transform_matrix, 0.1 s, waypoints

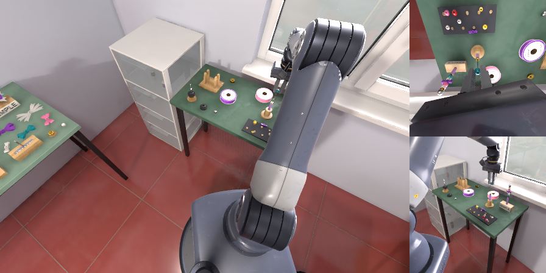R 576 -246 180, 1 0 -100, 40 92 0, 15. Base. Camera 10 145 755, 53 -6 -85, -11 -99 0
matrix: -0.917 0.400 0.006 0.576 0.400 0.917 0.000 -0.246 -0.005 0.002 -1.000 0.180; gripper: 0.015
base: 0.000 0.000 0.000

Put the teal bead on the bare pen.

matrix: -0.917 0.400 0.004 0.576 0.400 0.917 0.000 -0.246 -0.004 0.002 -1.000 0.140; gripper: 0.008
